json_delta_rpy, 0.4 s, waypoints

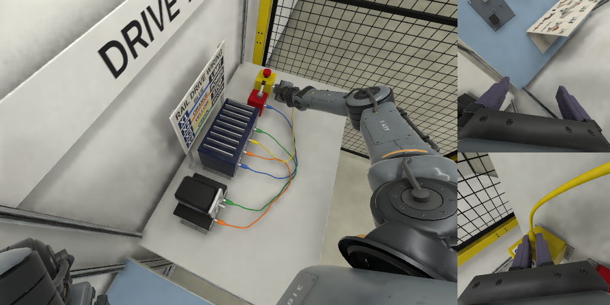R 552 -765 60, 65 -51 -56, -22 58 -79, 14. L 310 216 406, -10 46 -89, 53 77 34, 94. Base. Head -46 63. Camera 204 -45 806, 32 -33 -89, -72 -70 0

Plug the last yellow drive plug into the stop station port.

{"right": {"position": {"x": -0.1, "y": 0.2, "z": 0.5}, "rotation": {"roll": 0.0, "pitch": 0.1, "yaw": 0.1}, "grip": 0.32}, "left": {"position": {"x": -0.4, "y": -0.1, "z": -0.3}}, "base": {"forward": -0.1, "left": 0.0, "turn_left": 0.0}, "head": {"pan": 0.1, "tilt": 0.0}}
